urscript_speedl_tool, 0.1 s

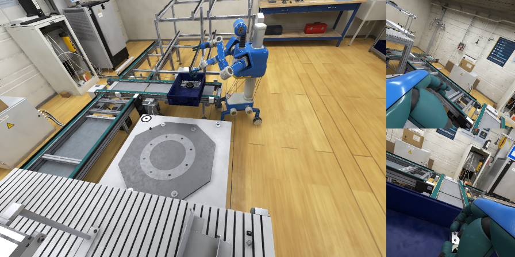R -91 1027 1932, -30 93 -22, -87 -17 47, 12, tips 17 28 107, 18 66 108, 7 44 74. L -2 582 1692, -66 37 66, 71 2 70, 96, tips 15 12 123, 21 -106 124, 4 -106 125. Base. Camera 1289, -6 71 70, 100 8 0

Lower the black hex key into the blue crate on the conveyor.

speedl(in_tool([-0.064, -0.084, -0.118, -0.52, 0.02, -0.07]), a=5) # right
rq_move(223) # right
set_thumb([0.000, 0.000, 0.000]) # right
set_index([0.000, 0.000, 0.000]) # right
set_middle([0.000, 0.000, 0.000]) # right
speedl(in_tool([0.000, 0.000, 0.000, 0.00, 0.00, 0.00]), a=5) # left
rq_move(0) # left
set_thumb([0.000, 0.000, 0.000]) # left
set_index([0.000, 0.000, 0.000]) # left
set_middle([0.000, 0.000, 0.000]) # left
set_base([0.000, 0.000, 0.00])
